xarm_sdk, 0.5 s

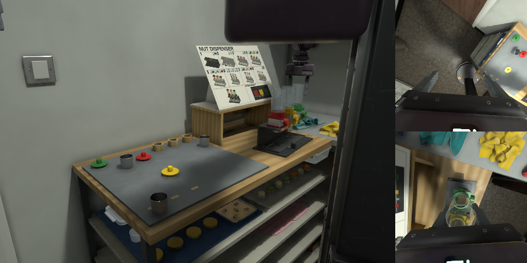R 17 -778 224, 1 0 -100, -99 15 0, 54. L 520 202 458, 0 0 -100, 0 -100 0, 110. Base. Camera 27 487 411, 33 -90 -30, -94 -34 -1
right.set_servo_cartesian([17.3, -777.9, 223.6, -179.7, 0.3, -98.4])
right.set_gripper_position(414)
left.set_servo_cartesian([519.6, 202.1, 457.7, -180.0, 0.1, 0.0])
left.set_gripper_position(850)
base.move(0.0, 0.0, 0.0)

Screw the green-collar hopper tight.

right.set_servo_cartesian([17.0, -779.3, 223.0, -180.1, 0.2, -134.7])
right.set_gripper_position(393)
left.set_servo_cartesian([519.5, 201.4, 457.9, -180.0, 0.1, 0.0])
base.move(0.1, 0.0, 0.0)
